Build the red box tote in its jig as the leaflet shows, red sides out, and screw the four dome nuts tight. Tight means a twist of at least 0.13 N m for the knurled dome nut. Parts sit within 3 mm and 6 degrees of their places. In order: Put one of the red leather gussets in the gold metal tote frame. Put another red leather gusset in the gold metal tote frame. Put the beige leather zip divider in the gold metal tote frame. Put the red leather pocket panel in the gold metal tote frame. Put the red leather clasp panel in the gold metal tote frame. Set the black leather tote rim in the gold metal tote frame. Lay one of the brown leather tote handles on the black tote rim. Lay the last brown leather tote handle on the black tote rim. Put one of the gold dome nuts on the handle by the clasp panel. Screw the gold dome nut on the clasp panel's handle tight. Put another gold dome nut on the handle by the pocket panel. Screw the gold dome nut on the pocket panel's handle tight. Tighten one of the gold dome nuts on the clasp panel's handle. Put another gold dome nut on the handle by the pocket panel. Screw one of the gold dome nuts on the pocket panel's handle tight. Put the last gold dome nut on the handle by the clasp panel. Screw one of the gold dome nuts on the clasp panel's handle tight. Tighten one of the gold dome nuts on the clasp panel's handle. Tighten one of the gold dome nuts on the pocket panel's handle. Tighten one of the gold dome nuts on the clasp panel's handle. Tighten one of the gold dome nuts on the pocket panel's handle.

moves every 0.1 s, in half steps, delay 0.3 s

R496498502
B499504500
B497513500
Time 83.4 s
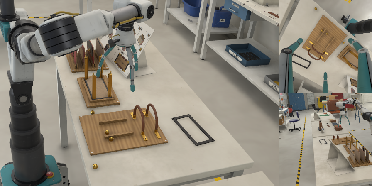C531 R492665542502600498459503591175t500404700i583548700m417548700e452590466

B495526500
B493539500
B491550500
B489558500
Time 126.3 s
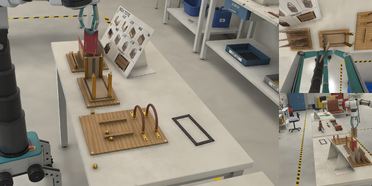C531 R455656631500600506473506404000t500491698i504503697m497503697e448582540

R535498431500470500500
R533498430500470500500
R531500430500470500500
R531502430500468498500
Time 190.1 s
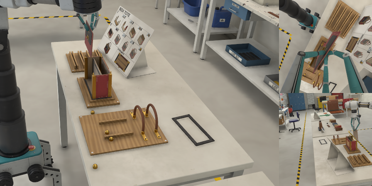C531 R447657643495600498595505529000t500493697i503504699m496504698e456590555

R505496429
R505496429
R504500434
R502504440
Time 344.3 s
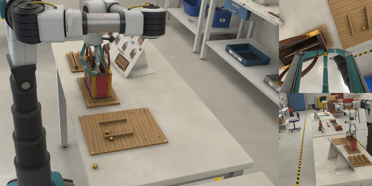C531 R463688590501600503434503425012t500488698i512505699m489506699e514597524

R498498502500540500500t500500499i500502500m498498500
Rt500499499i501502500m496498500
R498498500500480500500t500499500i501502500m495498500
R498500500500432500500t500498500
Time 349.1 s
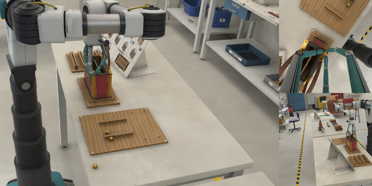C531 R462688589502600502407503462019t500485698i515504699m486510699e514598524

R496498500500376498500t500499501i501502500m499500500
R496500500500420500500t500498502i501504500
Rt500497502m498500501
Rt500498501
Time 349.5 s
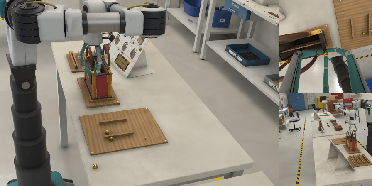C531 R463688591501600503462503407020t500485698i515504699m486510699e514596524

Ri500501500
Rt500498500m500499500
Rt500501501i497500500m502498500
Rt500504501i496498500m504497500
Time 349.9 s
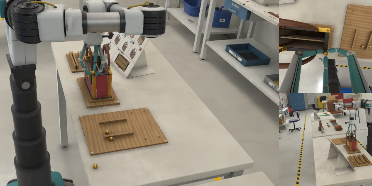C531 R463688592500600503487503401023t500483699i516509699m484510700e514596524

Ri496498500m504497500
Rt500506500i496498500m504497500
R498500500498502500500t500506500i499500500m505497500
Rt500506500i500500499m501500500
R498502500498510500500t500504498i495497498m505497498
R498502500500548500500t500507496i489493496m510494495
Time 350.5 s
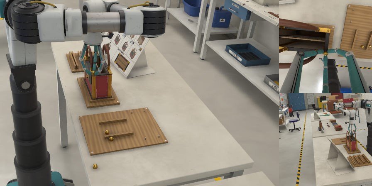C531 R463688592500600503486503401016t500487700i513508700m488507700e514596524

R498502498500590500500t500511495i484491494m516490493
R498500500500624500500m514491494e502504496
R496500500500638500500i485494495
R496500500500644500500
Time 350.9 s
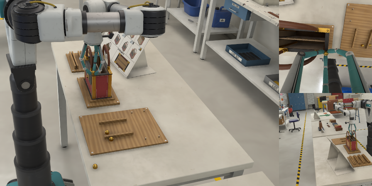C531 R463688592500600503480503402013t500489699i513507699m489507700e514596524

R496498500500638500500t500508497i488496496m511494496
R496498500500602500500t500503499i496499499m503498499
Rt500499500i500501500m498498500
R496498500500524500500i501502500m497497500
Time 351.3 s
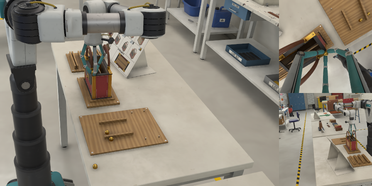C531 R462688590502600503420503439012t500489699i512506699m489507699e515597524

Rt500499500i501502500m496497500
Rt500499500i502502500m496498500
R498500502500494498500t500498500i503502500m495498500
R498500502500456498500t500498499i501501500m495498500
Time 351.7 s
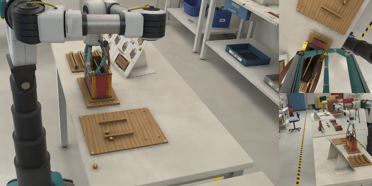C531 R461688589502600502402503479016t500486699i514506699m490510699e515598524

R498500502500410498500m496498500e500490500
R498498502498374500500m497498500
R498498500498358500500m499500500
R496498500498354500500t500499501i500501500m501501500
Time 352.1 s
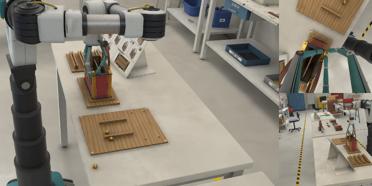C531 R461688589503600502403503475022t500484699i516508699m485510700e515598524

R496498500500360500500t500500501i498500500m504500500e500490498
R496498502500398500500t500503501i496499500m505498500
R498498502t500505500m505498500
Rt500501500i496498500m505497500
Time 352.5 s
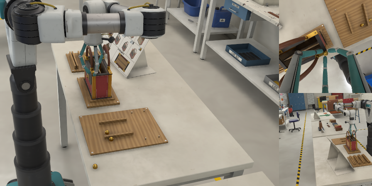C531 R463688591501600502444503417023t500483699i516508699m483508700e514597524

Rt500499499i496498500m501499499
Ri501500500
R496498500500508500500t500506498i496497498m507496497
R496498500500546500500t500511497i490495496m513494496
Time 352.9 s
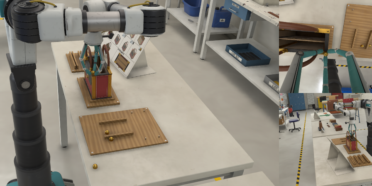C531 R463688592500600503485503401018t500484700i512507699m486508700e514596525

R496498500500590500500t500514496i486492494m516491494
R496498500500624500500
R496498502500638500500t500508498i488495496m511492496e502508494
R496498502500644500500i487497496m511491496
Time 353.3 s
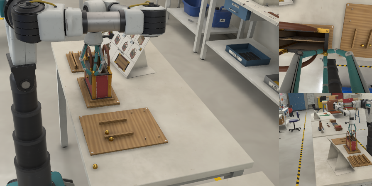C531 R463688592500600503479503402016t500485699i512506699m487507699e514596524

R496498502500638500500t500507498i489497497m508492497
R496498502500600500500t500502499i496499499m503497499
R496498502500558500500t500499500i500500499m499500500
Rt500499500i501501500m497499500
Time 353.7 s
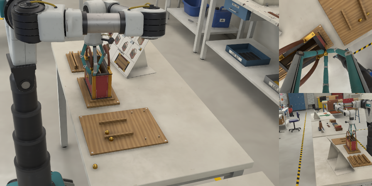C531 R462688590502600502420503440013t500488698i512504699m490508699e514597524

R496498502500508498500t500498500i501502500m496499500
Ri501502500m497499500
R498498500500494498500
R498498500500456500500m498499500
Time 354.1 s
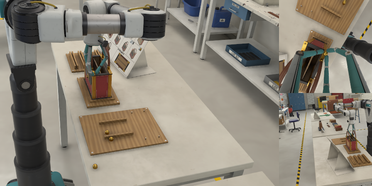C531 R461688589502600501402502480016t500486699i514504699m490510699e515599524

R498498500500410500500e502490494
R498498500500374500500
R498498502500358500500t500499500i501502500m498500500
R496500502500354500500t500498501
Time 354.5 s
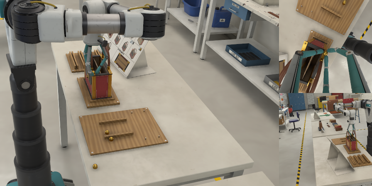C531 R461688589503600501403503475019t500484699i515505699m487510699e514598524

R496500502500360500500t500501501i497502501m502498500
R496500500500398500500t500503501i496500501m504497500
R498498500500442498500t500505500
Rt500501500i495497500m504497500
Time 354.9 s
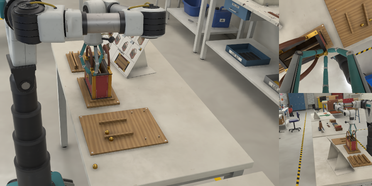C531 R463688591501600503444503417022t500483699i516507699m485509699e514597524

Rt500500499i495497499m501500499
R494498500500500500500i495497499m501500499
R496498500500510500500t500506498i495497497m507497497e502498496
R496498500500548500500t500511497i490494496m513494496
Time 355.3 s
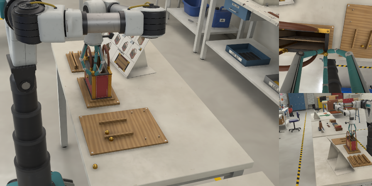C531 R463688592500600503485503401017t500484700i512507700m486508700e514597524

R496498500500590500500t500514496i485492494m517491494e502500496
R494500500500624502500
R496498502500638500500t500508498i485496495m511492496
R496498502500644500500t500506498i488498496m508494497e504508494
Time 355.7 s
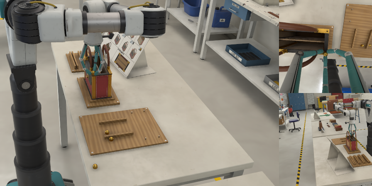C531 R463688592501600503479503402015t500486699i511505699m487507699e514596524

R496498502500636500500t500508498i486497495m510493496
R496498502500600500500t500508497i484496494m511492495
R496498502500556500500t500508497i485495495m511490495
Rt500509497i486495495m510487495
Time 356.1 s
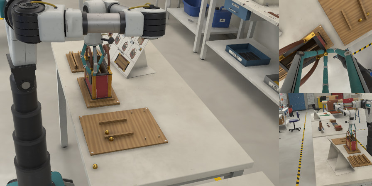C531 R462688590502600502420503440012t500488699i512504699m489507699e514597524

Rm509486495
Ri487496495m507486495
R498498504
Rt500505499i493498498m503493498
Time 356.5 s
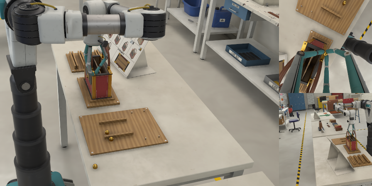C531 R461688588502600501402503479009t500489698i510503699m493509699e514598524

Rt500501500i500500501m501500500
R498498504500502500500t500499500i501501500m499501500
Rt500498500i501501500m498501500
Rt500497500i501501499m497501500
R498498502500502498500t500497500i501501499m497501500
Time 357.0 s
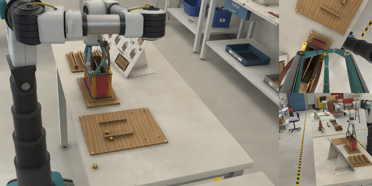C531 R461688589502600501402503480011t500488699i512503700m493510699e514598524

R498498500500476498500i502502499m497501500
R498498500500432498500
R496498500500390500500i501501500e502490494
R496498500500364500500t500499500i501502500m497499500
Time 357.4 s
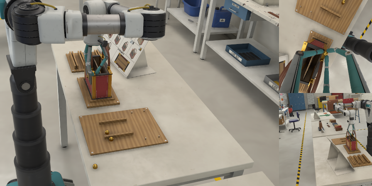C531 R461688589502600501402503481017t500485699i514504699m490511699e514598524

R496498500500354500500t500498501i501503501
R496500500500352500500m497498501
R498500502500376500500t500504501i496500501m502496501
R498498502500422500500
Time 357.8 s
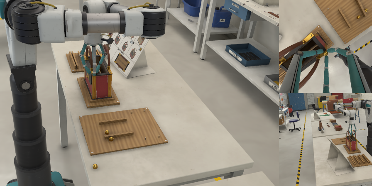C531 R462688590502600502428503430020t500484699i515506699m487511699e514597524

Rt500506500i495498500m504497500
R496498500t500500499i495497500m501499500
Rt500500499i495497500
Rt500507498i495497498m507496498
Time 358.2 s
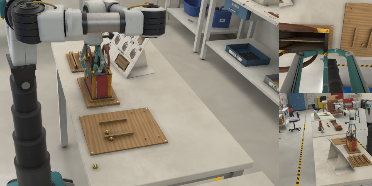C531 R463688592500600503483503401018t500485701i513507700m486508700e514597524

R496498500500526500500t500512496i490495495m512493495
R496498500500568500500t500515495i486492493m517491493e502500496
R494498500500610500500
R494498500500634500500i486495495
